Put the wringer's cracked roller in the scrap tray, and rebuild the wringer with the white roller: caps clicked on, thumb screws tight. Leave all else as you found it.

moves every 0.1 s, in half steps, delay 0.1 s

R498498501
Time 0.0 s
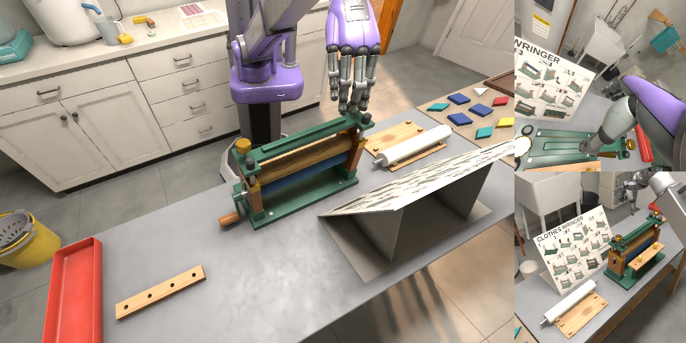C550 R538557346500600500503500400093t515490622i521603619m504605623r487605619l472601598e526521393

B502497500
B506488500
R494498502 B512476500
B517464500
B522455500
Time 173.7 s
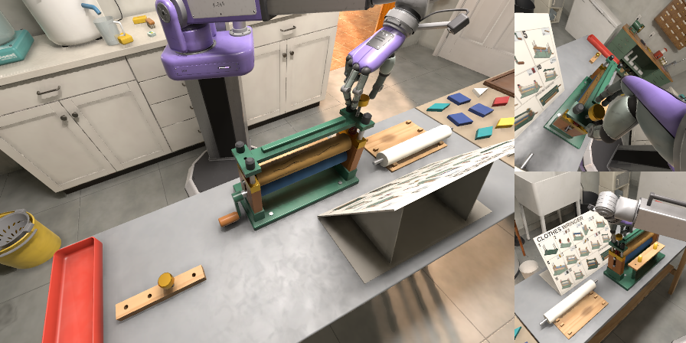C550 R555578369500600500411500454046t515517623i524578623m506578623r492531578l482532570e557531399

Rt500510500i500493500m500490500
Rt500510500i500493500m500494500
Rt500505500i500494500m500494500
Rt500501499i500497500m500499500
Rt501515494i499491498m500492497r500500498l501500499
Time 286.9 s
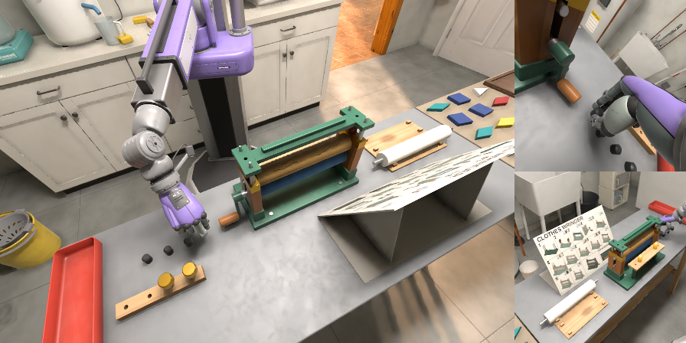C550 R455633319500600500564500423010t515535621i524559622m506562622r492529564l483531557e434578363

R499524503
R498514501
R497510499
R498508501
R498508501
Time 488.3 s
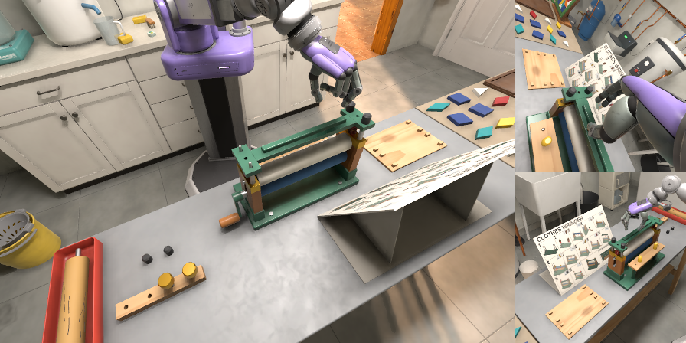C550 R534574363506600498591494459042t515519622i524576623m506576623r491531578l482532570e493531393

R414492443501514504500
R413492441501512504500
R409496441502512506500
R408500443502514506500
R405500447501514504500
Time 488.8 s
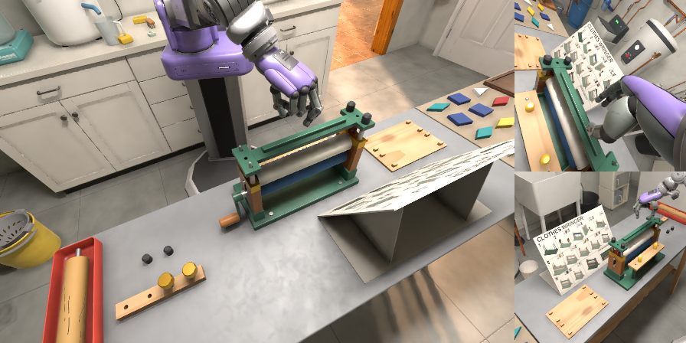C550 R510573346502600499585498447042t515519622i524576623m506576623r491531578l482532570e474529381

R404500451500514504500
R407504454499514503500
R411506457501514502500
R406508457500514500500
R401508454498514501500
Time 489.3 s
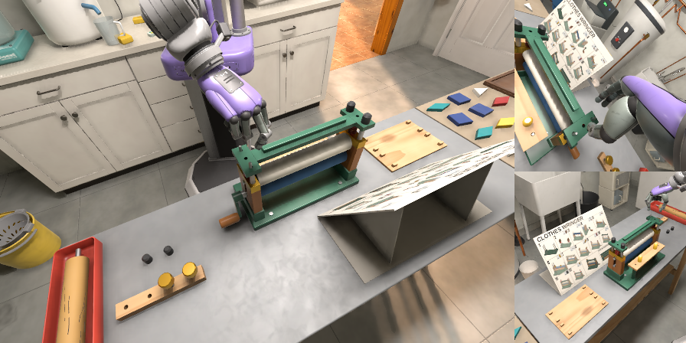C550 R489574335501600500579499438042t515519622i524576623m506576623r491531578l482532570e460529374

R400510452499514503500
R402514452499516503500
R408520456500514500500
R411528459500512500500
R419546462499510503500
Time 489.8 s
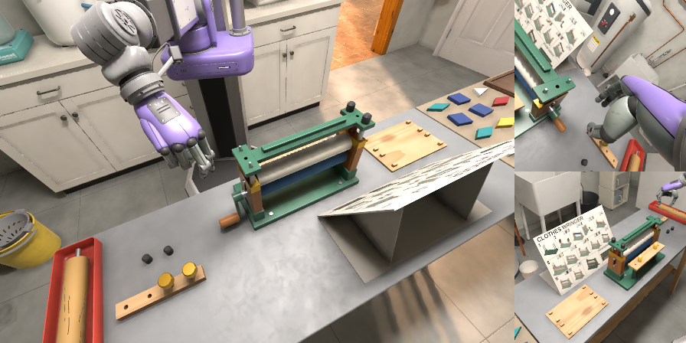C550 R464578323501600500570499429042t515519622i524576623m506576623r491531578l482532570e442532366

R424566465
R431576466498504501500
R431580466500504500500
R435578469
R436576473499504503500
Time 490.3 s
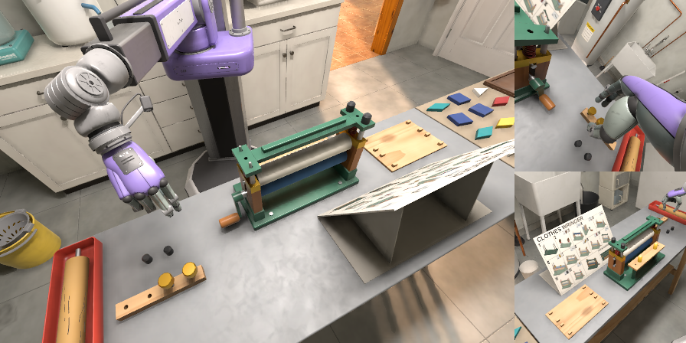C550 R444598312501600500567500425042t515519622i524576623m506576623r491531578l482532570e424549356

R441572475498504501500
R448568477
R461560483500502500500
R477550490
R487546499
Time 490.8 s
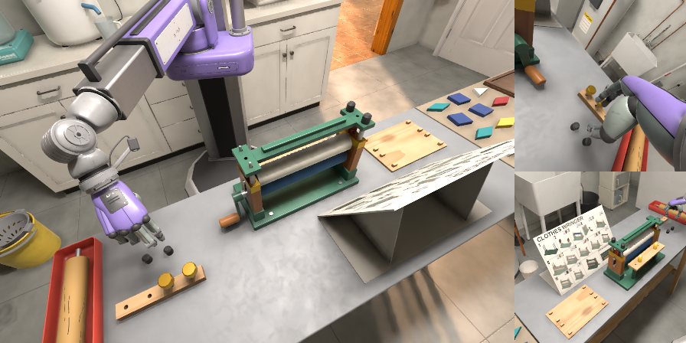C550 R433614307501600500565499424042t515519622i524576623m506576623r491531578l482532570e415561351

R492546501
R495548504
R497548503
R497550503
R496546501
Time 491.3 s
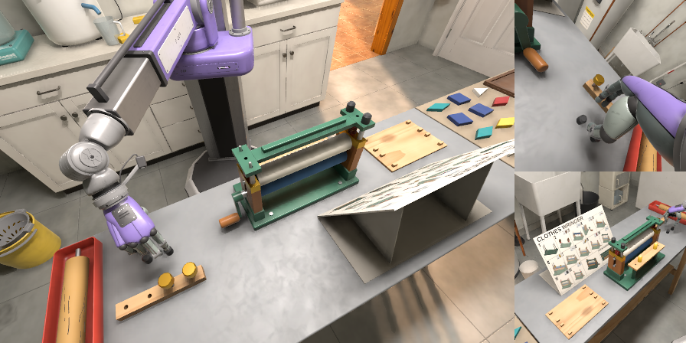C550 R431627307501600500565499424042t515519622i524576623m506576623r491531578l482532570e414572350

R497540503
R500528504
R500516504
hold
hold
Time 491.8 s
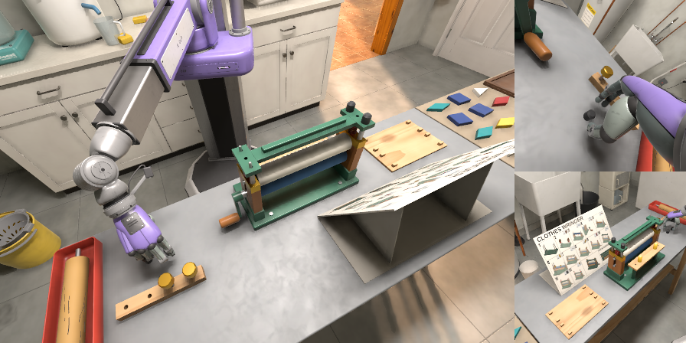C550 R431636307501600500565499424042t515519622i524576623m506576623r491531578l482532570e414580351

hold
R501504502
R501510504
R501514504
R500516504
R500516504
